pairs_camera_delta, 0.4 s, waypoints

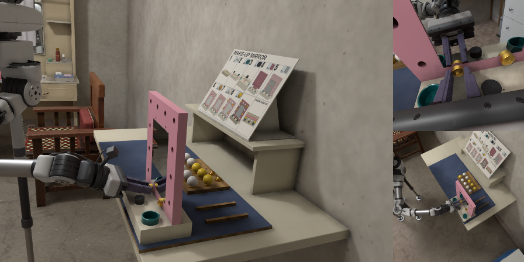R -144 161 944, 84 29 45, 37 29 -88, 21. Base. Camera 501, 7 -96 -28

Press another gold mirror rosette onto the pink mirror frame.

position x=+3 y=+1 z=+1 rotation rx=-0.1 ry=+0.1 rz=+0.3 grip=-7 | base forward=+0 left=+1 turn_left=+0.0
